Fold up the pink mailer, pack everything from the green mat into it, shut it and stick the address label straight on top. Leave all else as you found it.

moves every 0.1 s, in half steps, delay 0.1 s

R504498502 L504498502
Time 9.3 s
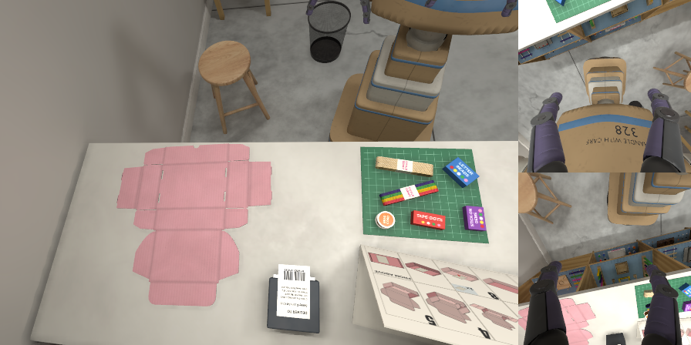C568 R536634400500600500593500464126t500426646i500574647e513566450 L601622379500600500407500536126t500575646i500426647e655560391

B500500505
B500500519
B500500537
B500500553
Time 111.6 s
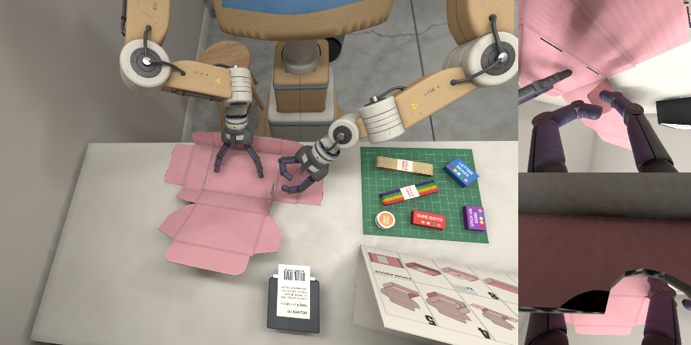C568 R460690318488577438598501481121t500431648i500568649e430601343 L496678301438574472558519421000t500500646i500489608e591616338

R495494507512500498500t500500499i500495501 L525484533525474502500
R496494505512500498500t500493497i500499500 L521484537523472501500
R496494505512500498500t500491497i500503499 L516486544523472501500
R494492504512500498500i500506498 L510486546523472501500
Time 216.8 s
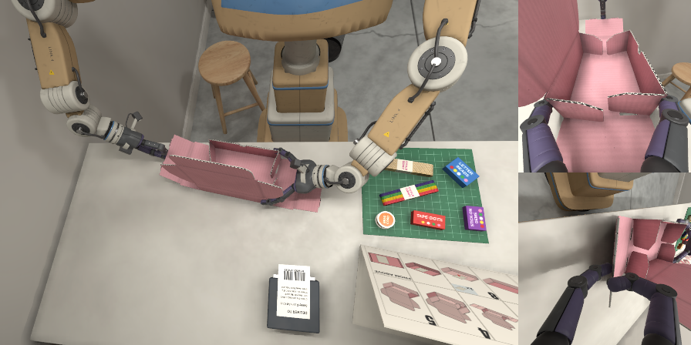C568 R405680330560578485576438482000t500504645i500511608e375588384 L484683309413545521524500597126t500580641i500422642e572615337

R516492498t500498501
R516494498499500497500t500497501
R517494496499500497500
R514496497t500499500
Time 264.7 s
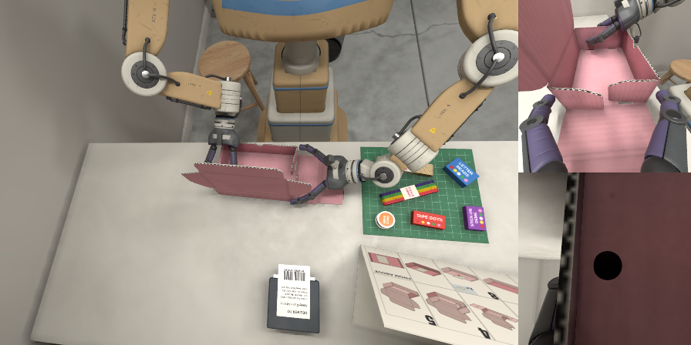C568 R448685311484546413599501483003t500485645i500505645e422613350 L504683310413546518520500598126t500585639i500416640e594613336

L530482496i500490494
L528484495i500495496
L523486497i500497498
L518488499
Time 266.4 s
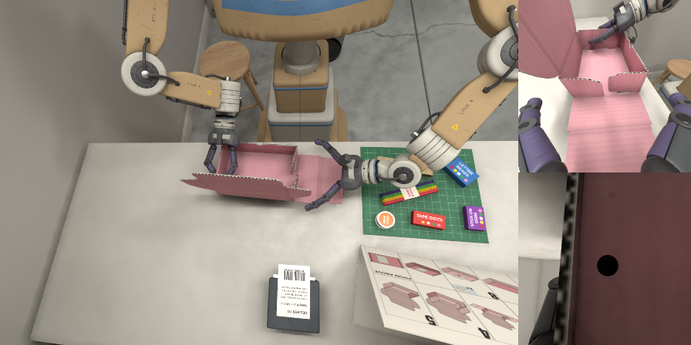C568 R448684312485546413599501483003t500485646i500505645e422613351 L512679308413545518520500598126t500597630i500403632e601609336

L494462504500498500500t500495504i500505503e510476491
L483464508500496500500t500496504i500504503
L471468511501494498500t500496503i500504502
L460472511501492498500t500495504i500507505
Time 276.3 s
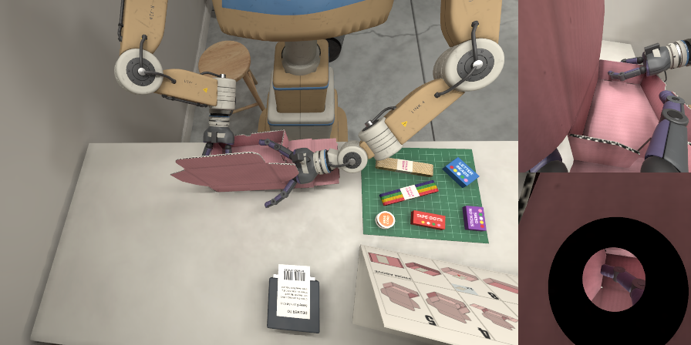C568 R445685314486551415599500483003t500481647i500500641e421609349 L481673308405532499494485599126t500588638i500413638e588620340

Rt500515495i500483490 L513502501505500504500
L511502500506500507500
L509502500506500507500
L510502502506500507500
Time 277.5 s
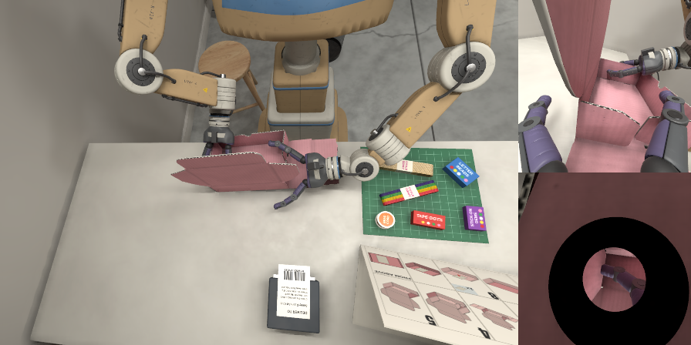C568 R445685314486551415599500483002t500481647i500500641e421609349 L487676308402522502496474597126t500588638i500413638e588625343

hold
L505496502
L518494504
L534492502
L549488502
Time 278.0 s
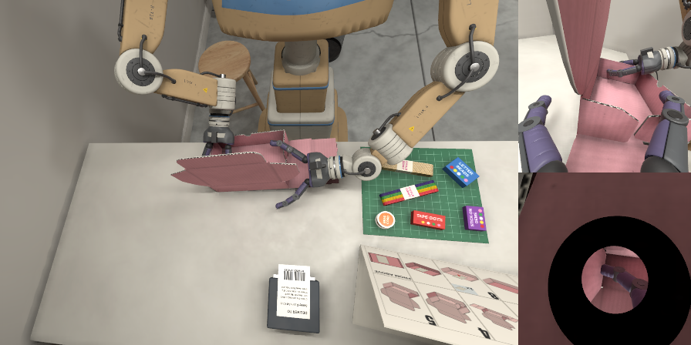C568 R445685314486551415599500483002t500481647i500500641e421609349 L489676308402522502496474597126t500588638i500413638e589624343

L560486502
L562486503
L560484502
L557482499
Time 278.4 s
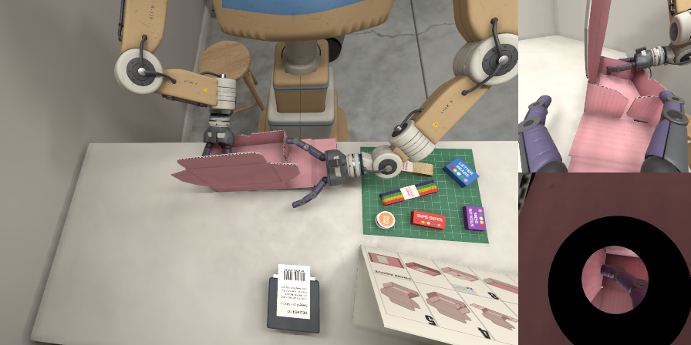C568 R445685314486551415599500483002t500481647i500500641e421609349 L501674308402522502496474597126t500588638i500413638e600622344

L551484498
L539488502
L524492504
L512494503
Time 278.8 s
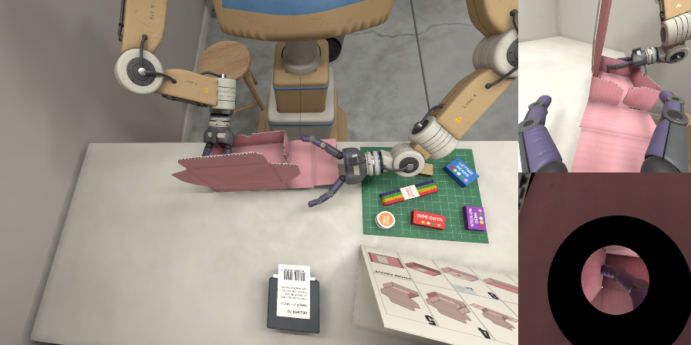C568 R445685314486551415599500483002t500481647i500500641e421609349 L511671307402522502496474597126t500588638i500413638e608620345

hold
L499498502
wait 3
L497498501
hold
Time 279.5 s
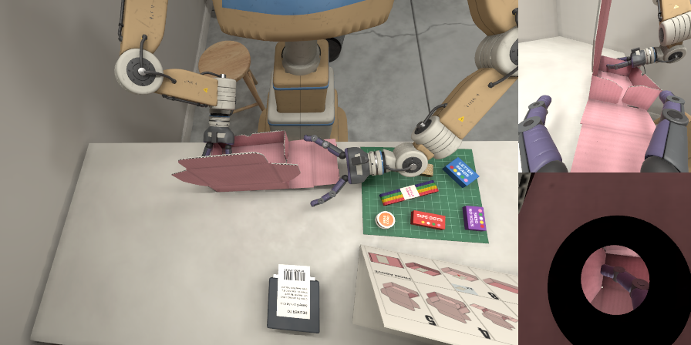C568 R445685314486551415599500483002t500481647i500500641e421609349 L511671307402522502496474597126t500588638i500413638e609619346

hold
hold
R499498502 L500496504498500499500t500495504i500504503
R500498500 L501494507495500496500
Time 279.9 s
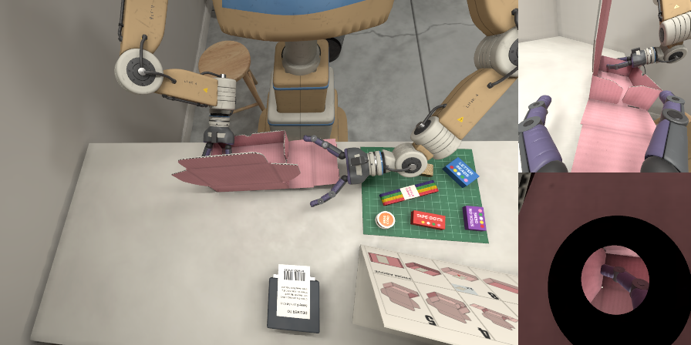C568 R445685314486551415599500483002t500481647i500500641e421609349 L511671307402522502496474597126t500588638i500413638e609619345

R499498497 L502492512492500492500t500494504
R498496495 L503490512489502491500t500494503i500504503
R498496495 L501490513489502491500t500495503i500504503
R499496493 L502490512489502491500t500496502i500505503
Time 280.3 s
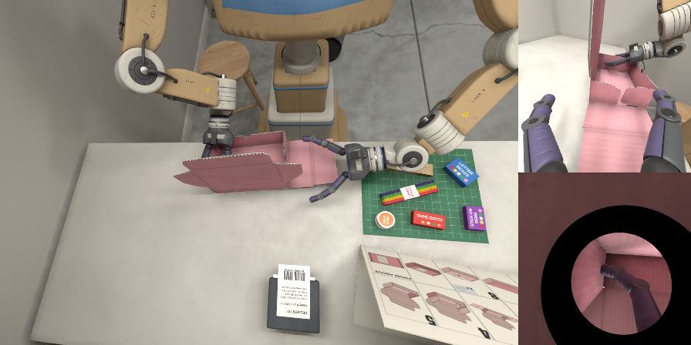C568 R445685312485551415599500483002t500481648i500500641e423608348 L512670309404527501496480598126t500580643i500418642e612617345

R501498494 L501490513487502490500i500506503e512478492
R501498494 L504490515487502490500t500497501i500506503
R500498496 L503490514489502491500t500498501
R500498496 L502490516490502489500t500497501i500504502
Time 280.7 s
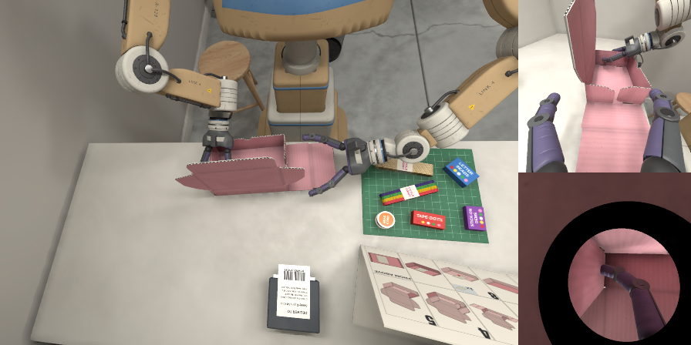C568 R445685310486551415599500484002t500481648i500500641e426606346 L512669311406533499496489599126t500576645i500424645e615613345

R503498497 L500490515490502489500t500497501i500504501
R507498499 L503490514489502491500t500496500i500506500
R507500503 L502492512490502493500t500495500i500505500
R507500505 L500496509493502495500t500496500i500505500
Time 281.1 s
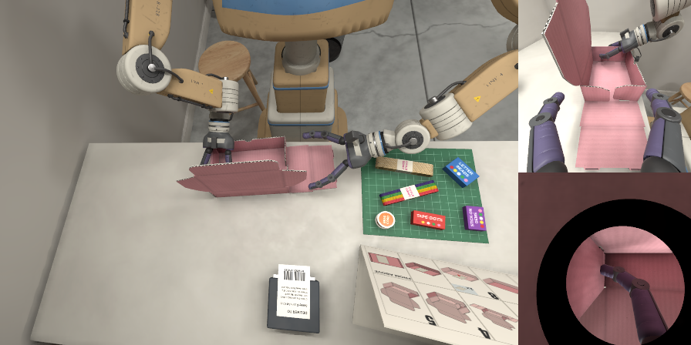C568 R445685309485551415599501483002t500480648i500499641e427605345 L513668314408539498496497600124t500571646i500431647e618610344

R507498505i500481488 L499498506497502497500t500496500i500505500
Lt500497500i500505500
Lt500497500i500505500
Rt500516494i500483489 L499496502t500497500i500505500
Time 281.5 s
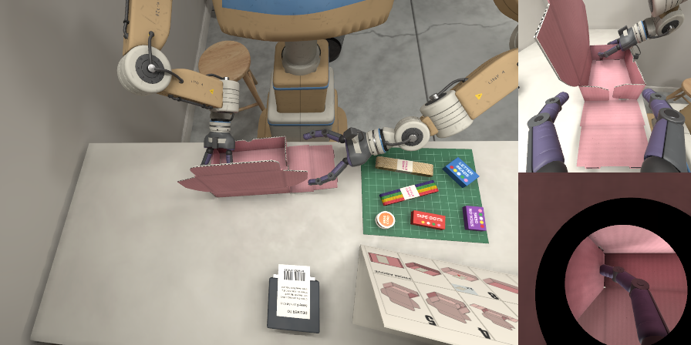C568 R446685309485551415599501483002t500480648i500499641e427605345 L513668314409541498497499600113t500566646i500437647e619609344

Lt500497500i500505500
Lt500497500i500505500
Lt500497500i500505500
Lt500497500i500505500
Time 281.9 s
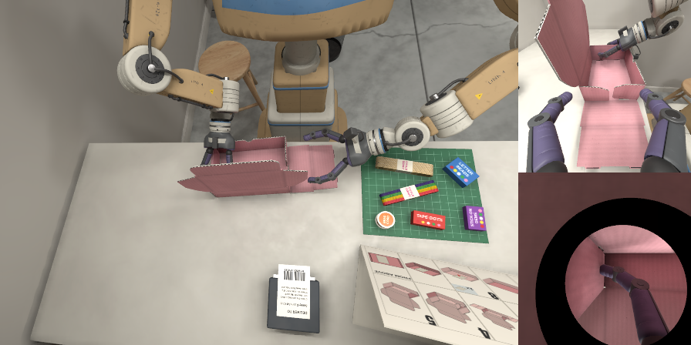C568 R446685309485551415599501483002t500480648i500499641e427605345 L513668314409541498497499600103t500562646i500443647e619609344

Lt500497500i500505500
Lt500496500i500505500
Lt500496500i500505500
Lt500496500i500505500
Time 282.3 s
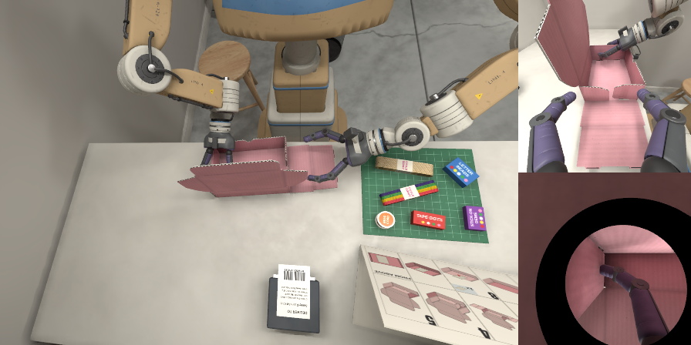C568 R446685309485551415599501483002t500480648i500499641e427605345 L513668314409541498497499600092t500557646i500449647e619609344

Lt500496500i500505500
Lt500496500i500505500
Lt500496500i500505500
Lt500496500i500505500
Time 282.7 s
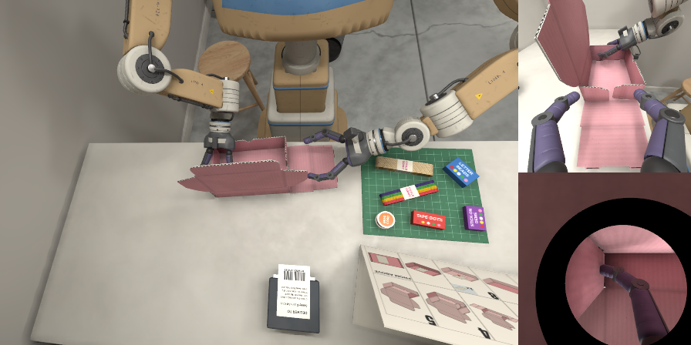C568 R446685309485551415599501483002t500480648i500499641e427605345 L513668314409541498497499600081t500552646i500454647e619609344

Lt500496500i500505500
Lt500496500i500505500
Lt500496500i500505500
Lt500496500i500505500
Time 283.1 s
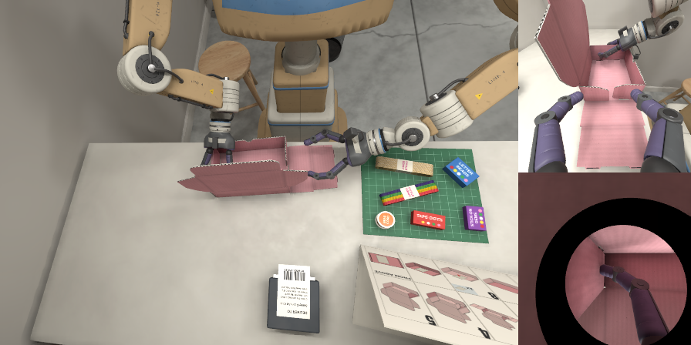C568 R446685309485551415599501483002t500480648i500499641e427605345 L513668314409541498497499600071t500547646i500460647e619609344

Lt500496500i500505500
Lt500496500i500505500
Lt500496500i500505500
Lt500495500i500505500
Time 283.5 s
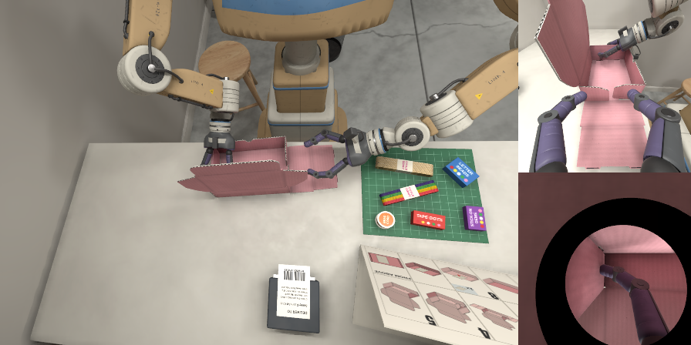C568 R446685309485551415599501483002t500480648i500499641e427605345 L513668314409541498497499600060t500542646i500466647e619609344

Lt500495500i500505500
Lt500495500i500505500
Lt500495500i500505500
Lt500495500i500505500
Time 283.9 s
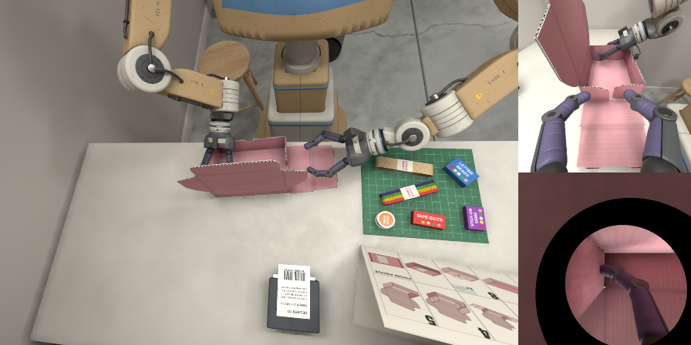C568 R446685309485551415599501483002t500480648i500499641e427605345 L513668314409541498497499600049t500536646i500471647e619609344

Lt500495500i500505500
Lt500495500i500505500
Lt500495500i500505500
Lt500494500i500505500
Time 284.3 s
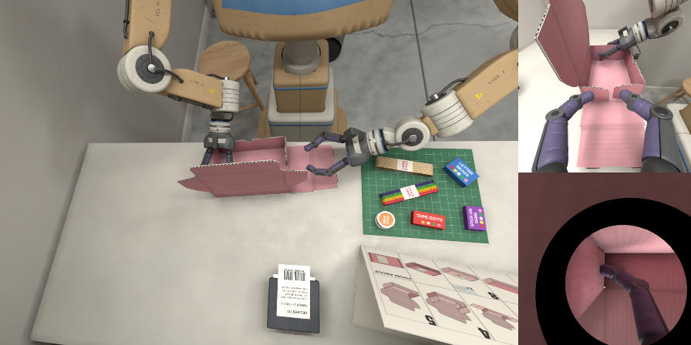C568 R446685309485551415599501483002t500480648i500499641e427605345 L513668314409541498497499600036t500530646i500477647e619609344

Lt500494500i500505500
Lt500494500i500505500
Lt500494500i500505500
Lt500494500i500505500
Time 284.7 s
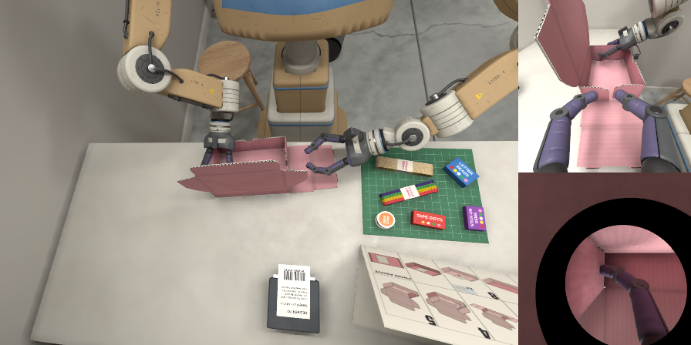C568 R446685309485551415599501483002t500480648i500499641e427605345 L513668314409541498497499600023t500523646i500483647e619609344

Lt500494500i500505500
Lt500494500i500505500
Lt500494500i500505500
Lt500494500i500505500
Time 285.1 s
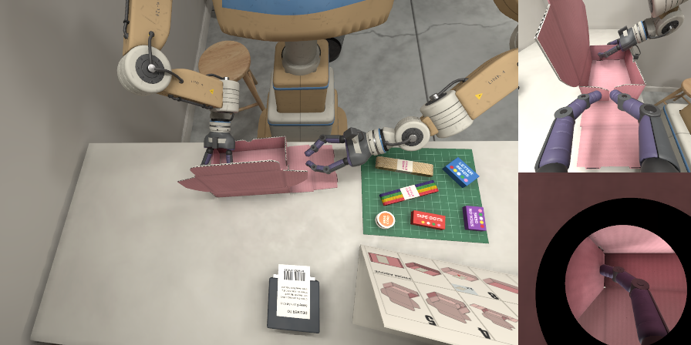C568 R446685309485551415599501483002t500480648i500499641e427605345 L513668314409541498497499600010t500515646i500489647e619609344

Lt500494500i500505500
Lt500494500i500505500
R504498506t500515495i500486491 Lt500494500
R506498507500498500500t500514495i500487492 Lt500496498i500507497
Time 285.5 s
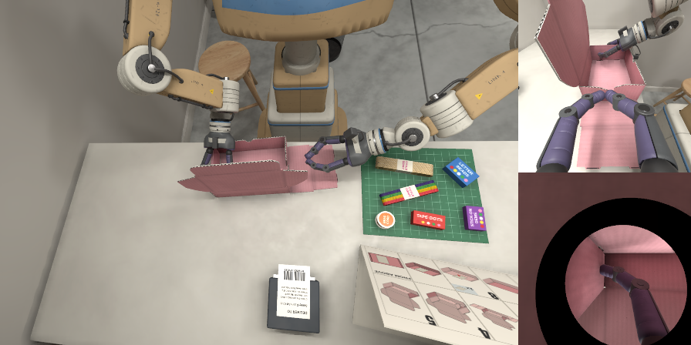C568 R446685309485551415599501483002t500480648i500499641e427605345 L513668314409541498497499600000t500508647i500493647e619609344

R510498507500496500500i500488493 Lt500490495i500515493
R513498506501494498500t500513496i500488494 Lt500486493i500521489
R513498506501494498500i500489494 Lt500484492i500524487
R512498507500492500500
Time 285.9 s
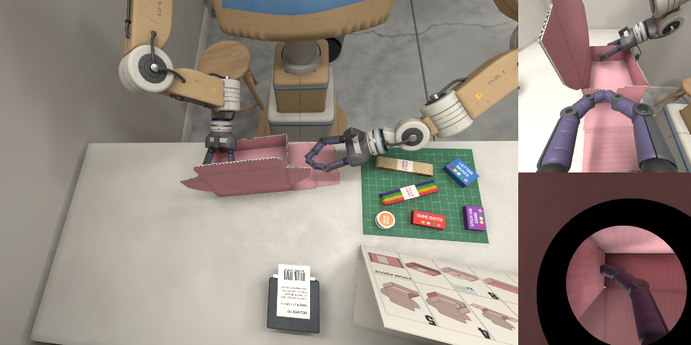C568 R448685310488551415599501486003t500480648i500499641e429605345 L513667314409541498497499600000t500506646i500495647e619609344

R512498507502492501500t500512496i500489494
R513498506502494501500
R514496504501494498500 Li500523487
R509496504e528496495
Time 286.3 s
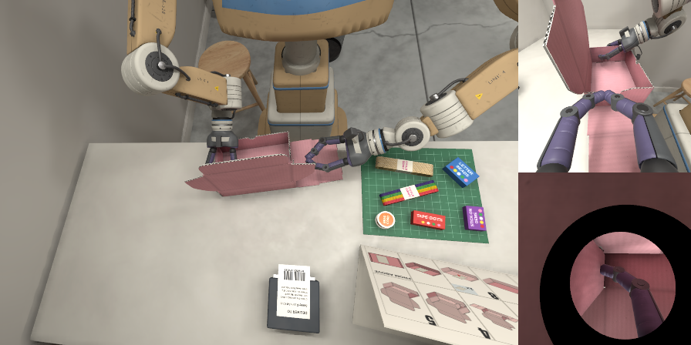C568 R450685310492551414600501491003t500480648i500500641e433603344 L513668314409541498497499600000t500506646i500495647e619609344

hold
hold
R500496504
hold
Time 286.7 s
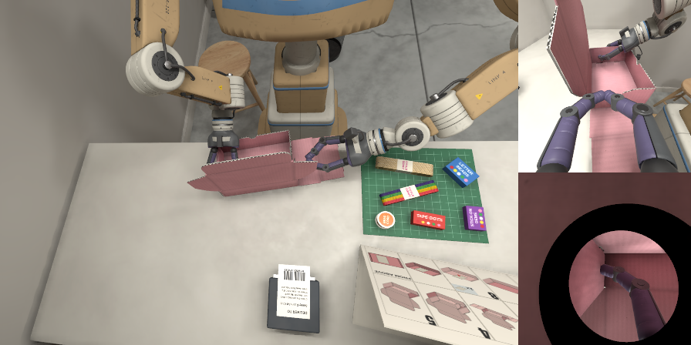C568 R451685310493551414600501492003t500480648i500500641e435603343 L513667314409541498497499600000t500506646i500495647e619609344

hold
L494496513499494497500
L487496525500490496500
L481494533501484494500
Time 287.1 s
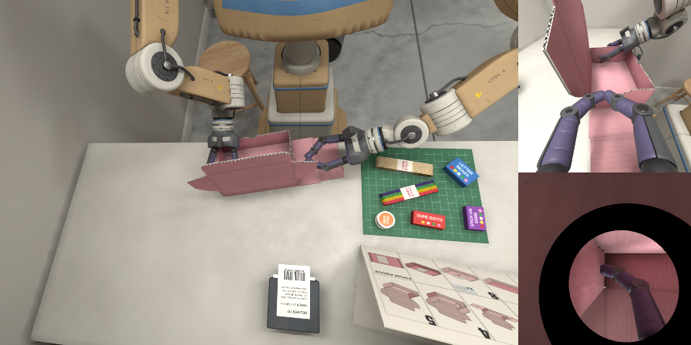C568 R451685310493551414600501492003t500480648i500500641e435603343 L512667316409542495495499600000t500506646i500495647e619609345

L476492535501480492500
L467490531501480492500
L458490525501484492500e474508489
L446492514503490493500
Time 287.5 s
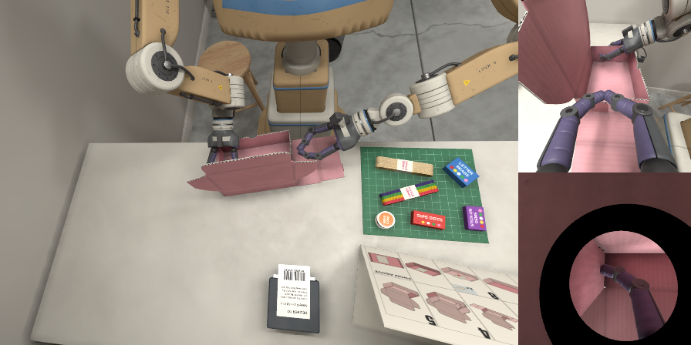C568 R451685310493551414600501492003t500480648i500500641e435603343 L507667322413547485482499598000t500506646i500495647e619612346

L437492505502494495500
L435496500502496495500
L435498498502496495500
L433496495504498495500
